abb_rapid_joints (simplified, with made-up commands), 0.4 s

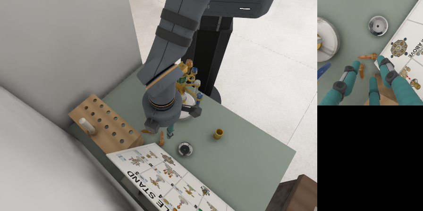R joints -37 63 58 85 -13 44 8, 567 -103 136, -1 -2 -100, 70 72 -2, 41. Torso joints 875. Base. Camera 792 -32 706, -48 -17 -86, -21 97 -7
MoveAbsJ [-37.1,63.5,57.8,84.9,-13.4,43.6,8.3], v10, fine, tool0;
g_MoveTo 41.3;
Set_torso [874.8];
Set_base [0.0,0.0,0.0];

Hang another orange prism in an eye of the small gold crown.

MoveAbsJ [-38.3,66.8,68.3,80.3,-10.2,36.1,8.0], v200, fine, tool0;
Set_torso [879.6];
